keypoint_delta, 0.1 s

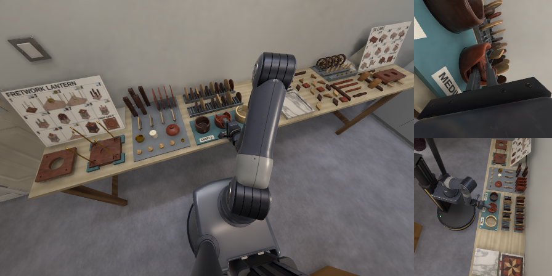R 105 630 516, -30 31 90, -10 -95 29, 15. Base. Head -12 57. Camera 1486, 0 84 54, 100 0 0

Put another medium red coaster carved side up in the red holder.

R506499485500501499500501499 B500500500
